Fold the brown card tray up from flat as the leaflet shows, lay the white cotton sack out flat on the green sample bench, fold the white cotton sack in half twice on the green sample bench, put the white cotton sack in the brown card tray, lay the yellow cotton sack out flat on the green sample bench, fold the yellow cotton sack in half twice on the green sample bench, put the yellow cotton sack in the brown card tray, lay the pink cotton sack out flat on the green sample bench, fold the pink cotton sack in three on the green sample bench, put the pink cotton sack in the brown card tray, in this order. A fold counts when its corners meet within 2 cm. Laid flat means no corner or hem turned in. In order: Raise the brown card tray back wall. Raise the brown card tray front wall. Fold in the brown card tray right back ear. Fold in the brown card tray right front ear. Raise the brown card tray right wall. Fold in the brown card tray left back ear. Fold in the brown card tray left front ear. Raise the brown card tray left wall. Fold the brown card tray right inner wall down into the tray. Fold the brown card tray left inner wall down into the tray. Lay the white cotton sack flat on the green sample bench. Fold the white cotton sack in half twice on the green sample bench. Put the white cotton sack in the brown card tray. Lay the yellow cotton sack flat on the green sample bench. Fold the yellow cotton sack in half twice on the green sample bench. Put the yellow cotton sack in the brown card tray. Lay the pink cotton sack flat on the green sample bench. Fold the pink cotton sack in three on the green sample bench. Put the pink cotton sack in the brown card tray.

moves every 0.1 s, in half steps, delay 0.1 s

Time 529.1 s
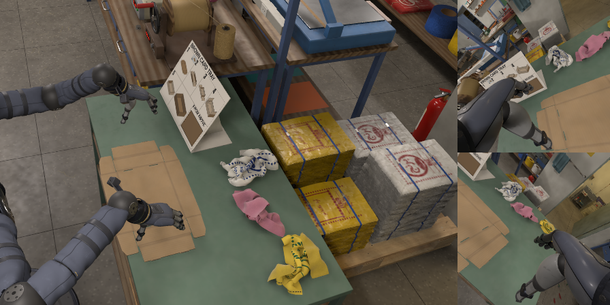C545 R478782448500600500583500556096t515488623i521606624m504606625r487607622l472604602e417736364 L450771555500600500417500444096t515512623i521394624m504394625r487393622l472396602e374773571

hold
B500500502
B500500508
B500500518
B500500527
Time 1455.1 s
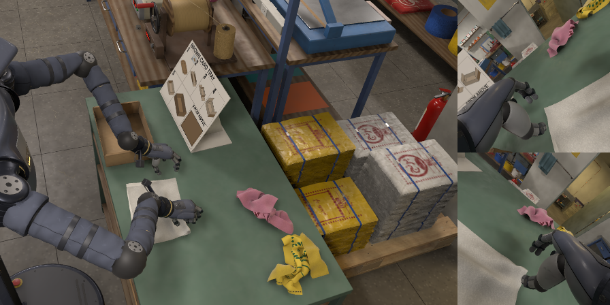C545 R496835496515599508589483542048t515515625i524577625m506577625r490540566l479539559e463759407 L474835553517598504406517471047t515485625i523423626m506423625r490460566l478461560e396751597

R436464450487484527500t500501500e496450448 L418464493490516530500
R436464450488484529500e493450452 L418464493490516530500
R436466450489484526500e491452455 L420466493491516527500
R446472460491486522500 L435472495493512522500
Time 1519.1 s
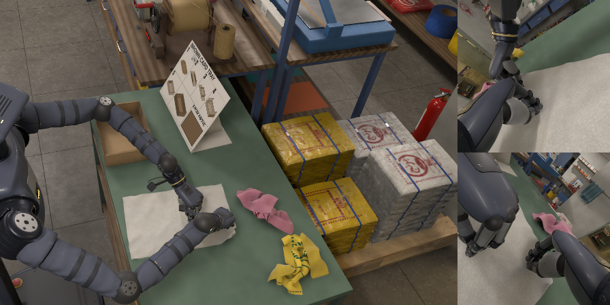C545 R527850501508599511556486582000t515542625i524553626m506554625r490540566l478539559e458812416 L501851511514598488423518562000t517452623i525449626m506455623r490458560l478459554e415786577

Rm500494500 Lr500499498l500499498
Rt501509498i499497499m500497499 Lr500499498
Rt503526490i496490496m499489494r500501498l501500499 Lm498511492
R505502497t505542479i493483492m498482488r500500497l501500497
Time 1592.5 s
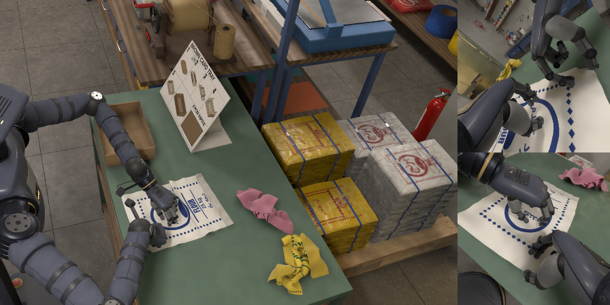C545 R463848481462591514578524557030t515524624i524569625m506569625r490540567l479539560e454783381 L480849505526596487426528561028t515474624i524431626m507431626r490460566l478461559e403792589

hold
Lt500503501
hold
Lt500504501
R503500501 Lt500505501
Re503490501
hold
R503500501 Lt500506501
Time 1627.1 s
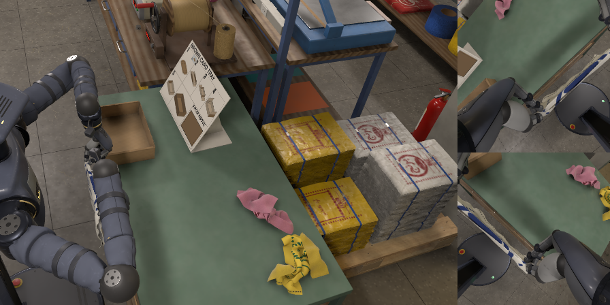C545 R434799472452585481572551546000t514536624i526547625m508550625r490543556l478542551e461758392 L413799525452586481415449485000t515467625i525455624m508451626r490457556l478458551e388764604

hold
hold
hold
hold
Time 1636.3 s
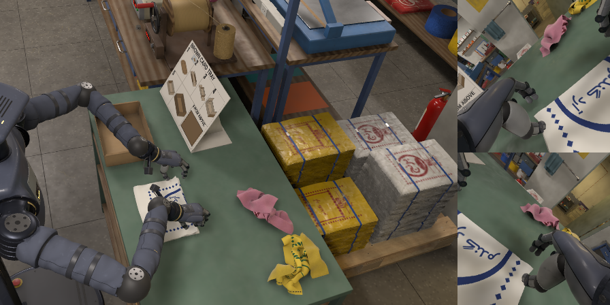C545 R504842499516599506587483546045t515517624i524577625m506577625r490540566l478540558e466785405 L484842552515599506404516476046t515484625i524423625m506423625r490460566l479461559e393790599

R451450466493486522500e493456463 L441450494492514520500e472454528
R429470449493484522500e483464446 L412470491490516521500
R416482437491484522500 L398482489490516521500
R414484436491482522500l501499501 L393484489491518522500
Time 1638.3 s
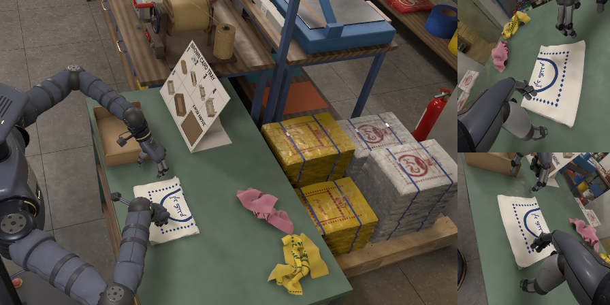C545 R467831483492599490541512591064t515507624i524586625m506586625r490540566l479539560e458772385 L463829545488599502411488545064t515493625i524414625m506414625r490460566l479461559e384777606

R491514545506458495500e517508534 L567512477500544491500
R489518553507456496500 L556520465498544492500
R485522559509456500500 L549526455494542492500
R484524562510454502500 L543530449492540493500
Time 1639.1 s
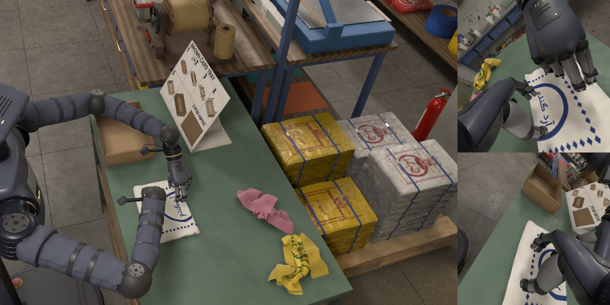C545 R462840508499600499476501597064t515507624i524586625m506586625r490540566l479539560e466780405 L486839527499600500454500589064t515493625i524414625m506414625r490460566l479461559e407788587

R493536526504480500500 L516538478498516496500
R497538508e499516512 L505538493499506498500
R500532500 L500532500
R499524498 L498524501
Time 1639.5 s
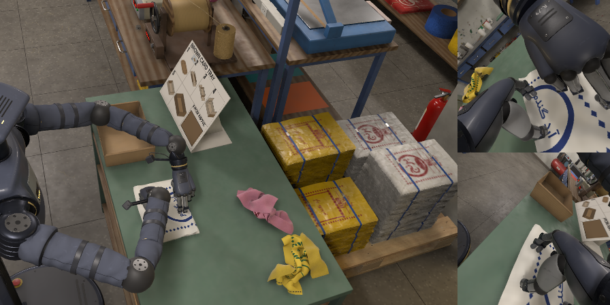C545 R461848512499600501464498593064t515507624i524586625m506586625r490540566l479539560e467786413 L489848523500600498464502593064t515493625i524414625m506414625r490460566l479461559e411794579

R499514498 L500512500
hold
hold
hold
hold
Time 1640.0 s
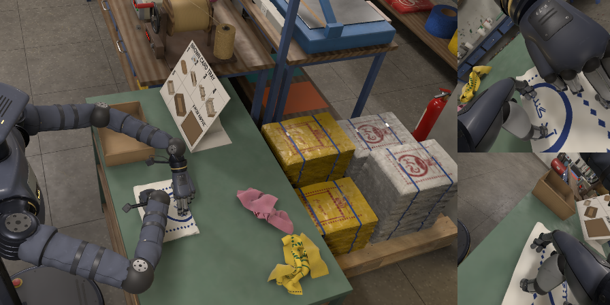C545 R461850512499600502465498593064t515507624i524586625m506586625r490540566l479539560e467787413 L489850523500600498464502593064t515493625i524414625m506414625r490460566l479461559e411795578

hold
R500504500 L500502500503500501500
R498508501497500499500 L500504500
R498510501 L499504498503500501500
R500512500
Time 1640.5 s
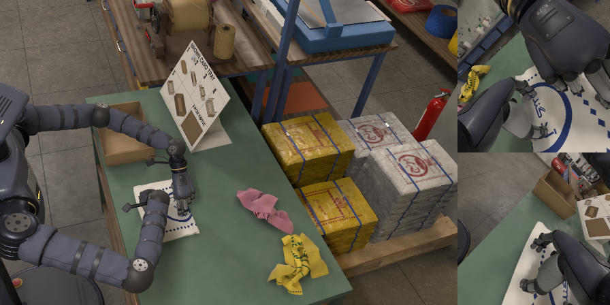C545 R461851513500600501465499593064t515507624i524586625m506586625r490540566l479539560e467787413 L489851523500600499464501593064t515493625i524414625m506414625r490460566l479461559e411795578

L500504500
Rt500501501
R500510500
hold
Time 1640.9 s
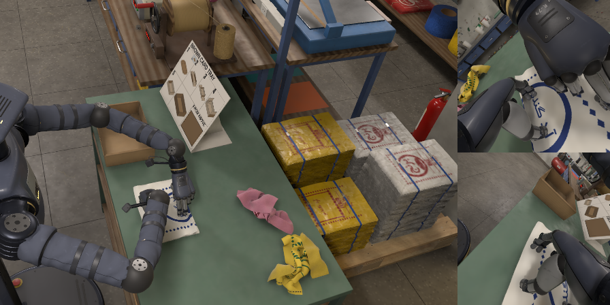C545 R461851513500600501465499594065t515507624i524586625m506586625r490540566l479539560e467787413 L489851523500600500464500593064t515493625i524414625m506414625r490460566l479461559e411795578

hold
Rt500502500 Lt500500499
Rt500504500i500496500m500496501 Lt500497499i500505500m500504500
Ri500495500m500495500 Lt500495500i500506500m500505500
Rt500504500i500495500m500495500 L501506502t500494500
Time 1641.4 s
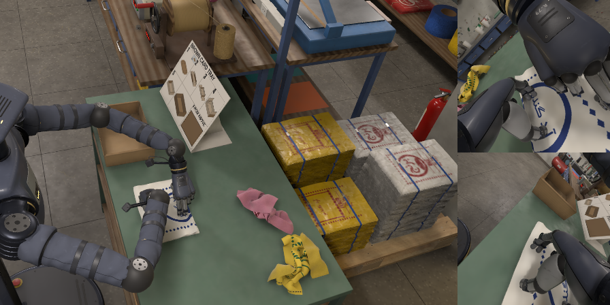C545 R461851513500600501465500594063t515507625i524585625m506585625r490540566l479539560e467787414 L489851523500600500464500593061t515492624i524416625m506416625r490460566l479461559e411795578

R499508498t500504500i500495500m500495500 Lt500495500i500505500m500505500
Ri500495500m500495500 Lt500495500i500505500m500505500
R501510497t500505500i500495500m500495500 Lt500495500i500505500m500505500
Ri500495500m500495500 Li500505500m500505500
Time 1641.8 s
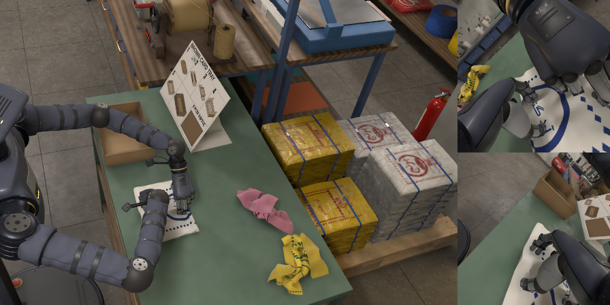C545 R461851513500600501465499594055t515509624i524579625m506579625r490540566l479539560e467787413 L489851523500600499464501593050t515487624i524422625m506422625r490460566l479461559e411795578

Rt500505500i500495500m500495500 Lt500496500i500505500m500504500
R500510500t500505500i500495500m500495500 Lt500496500i500505500m500504500
Rt500505500i500495500m500495500 L500508500t500496500i500505500m500504500
Rt500505500i500495500m500495500 Lt500496500i500505500m500504500
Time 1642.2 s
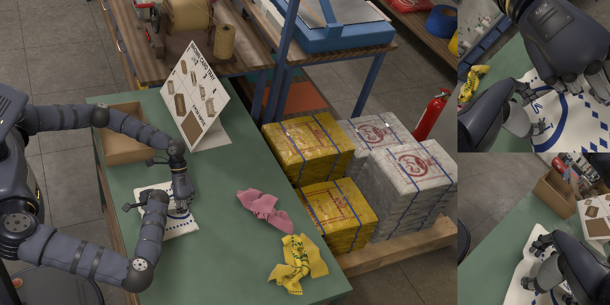C545 R461851513500600501465499594047t515511624i524574625m506573625r490540566l479539560e467787413 L489851523500600500464500593041t515483624i524427625m506427625r490460566l479461559e411795578

Rt500506500i500495500m500495500 Lt500496500i500505500m500504500
Ri500496500m500495500 L501508502t500496500i500505500m500504500
Rt501506500i500496500m500495500 Lt500496500i500505500m500504500
Rt501506500i500496500m500495500 L501506502t500495500i500505500m500504500
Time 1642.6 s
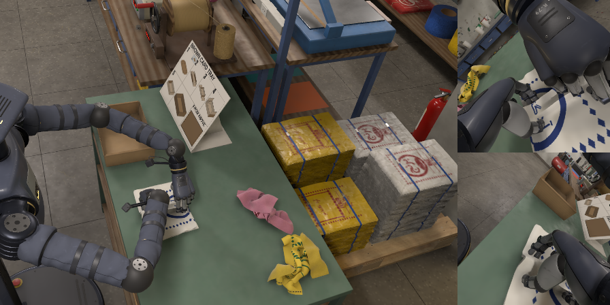C545 R461851513500600501465499594038t514515624i524569625m506567625r490540566l479539560e467787413 L489851523500600500464500593033t515480624i524432625m506432625r490460566l479461559e411795578

Rt501506500i500496500m500495500 Li500505500m500504500
Rt500506500i500496500m500495500 L501508502t500495500i500505500m500504500
Rt500506500i500496500m500495500 Lt500495500i500505500m500504500
Rt500506500i500496501m500495500 Lt500495500i500505500m500504500
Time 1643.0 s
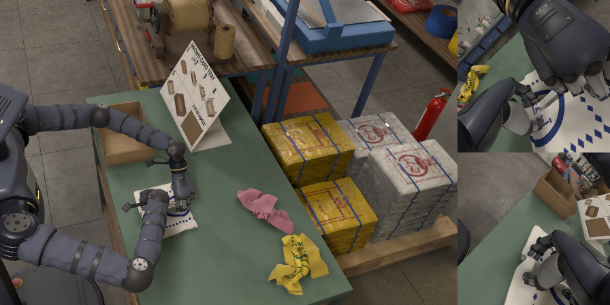C545 R461851513500600500465500594028t515520624i524563625m506561626r490540566l479539560e467787413 L489851523500600500464500593024t515476624i524437625m506437625r490460566l479461559e411795578

Rt500506500i500496501m500495500 Lt500495500i500506500m500504500
Rt501507500i500496500m500494500 L501508502t500494500i499506500m500504500
Rt501507500i500494500m500494500 Lt500494499i499507499m500505500
R501512497t501507500i500494500m500494500 Lt501493500i499508499m500505500
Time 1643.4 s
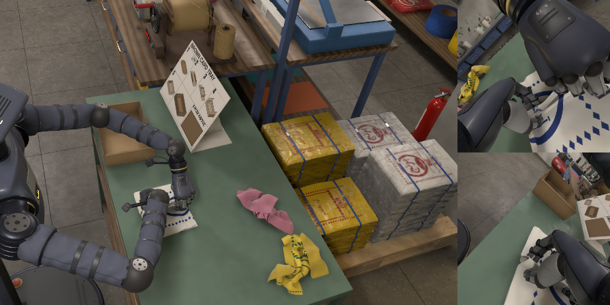C545 R461850513500600501465499594016t515525625i524558625m506556626r490540566l479539560e467787414 L489850523500600499464501593016t514472625i524442626m506441625r490460566l479461559e411795578

Rt500507500i500495500m500493499 Li500502499m500505500
Rt500503499i500494499m500498499 L500506504t500499500m500506500
Ri500494499 Lm500505500
Ri500495499 L501508502m500506499
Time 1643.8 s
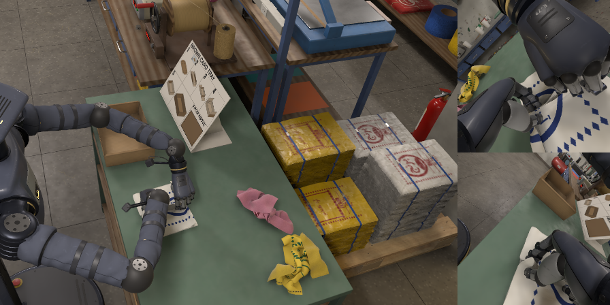C545 R461850513500600501465499594008t514528625i524552626m506551626r490540566l479539560e467787413 L489850523500600499464501593008t515469625i524445625m506446626r490460566l479461559e411795578

Rt501508499i499499499m500496499r500500499 Lm500506499
Rt501512498i498499499m500494498r500500497l500500498 Lt500494499i499501500m500502499
Rt502515497i498498499m499493498 Lt501489498i499503499m500503498r500500498l500500499
Rm499495498r500500497l501500497 Lt501485496i499505498m499504497r500500497l501500497
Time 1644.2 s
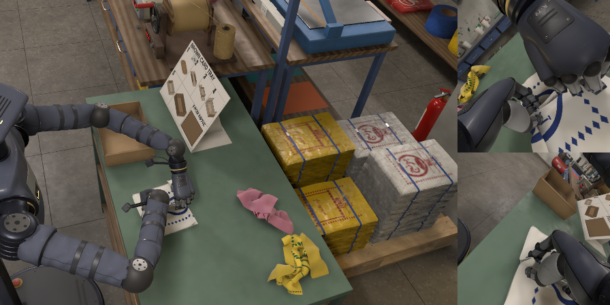C545 R461851512500600500465500594004t514530624i523549625m507550625r490540565l479539559e467787413 L489851523500600500464500593008t515470625i524445625m506450626r490460566l479461559e411795578

Rt502513497i499496498r500500497l501501497 Li499505498
Rt503518495i499493497m499493496r500500497 Lt502484495i499507498m499507496r500500497l501500497
Rt503524492i498490496m499490495r500500497l500500498 Lt503478492i498510497m499511495r500500497
R500510500t504524491m499490494r500500497l500500498 L502504504i498510496m499511494r500500497l500500498
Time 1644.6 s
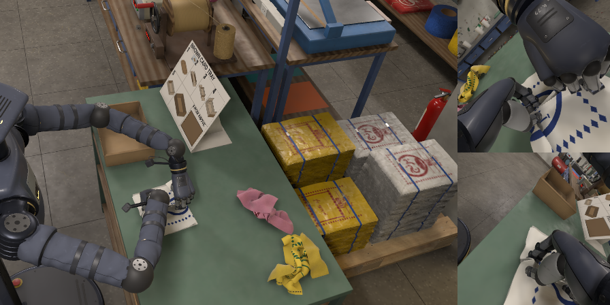C545 R461851512500600500465500594002t514532624i523549625m506549625r491540561l479540556e467787413 L489851523500600500464500593003t515466624i523446625m506449625r490460563l479461556e411795578

R498506501t504525491l500500498 L502500504t503477491r500500497l500500498
R500494500m501490494r500501497l500501498 L502490504i498509496m501511494l500499498
R500472500l500501498 L501466502r500499497l500499498
R500454500 L500450500l500499498
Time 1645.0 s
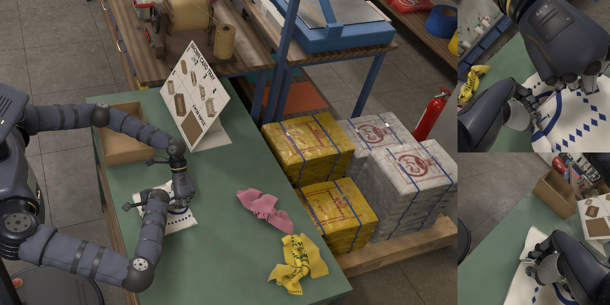C545 R461849512500600500464500593002t514532624i524549625m503548625r491540558l479540553e467787413 L489849524500600500464500593001t515465624i524448625m507450625r491460559l479460553e411795578

R497452499r499501499l500501499 L499452498i497510496m497512494
R497466499i496490496m501489495l500501499 L500468500t502476491r499499499l500499499
R501484502r499501499 L501484502r499499499
Rt503525491i497489495m500488494r500502499 Ll500499499
